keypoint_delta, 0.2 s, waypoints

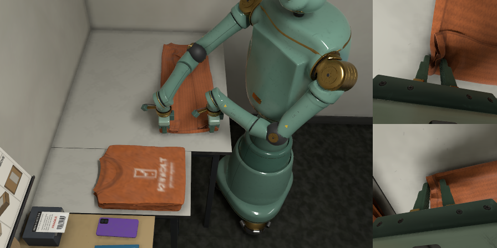R -77 1238 1045, 0 100 8, -6 -8 100, 23. L 140 1240 1054, 0 100 8, -6 -8 100, 23. Base. Camera 1255, 1 76 65, 100 -2 0

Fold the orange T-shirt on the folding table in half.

R500503504499501505499501495 L500502502500501495500501505 B500500500
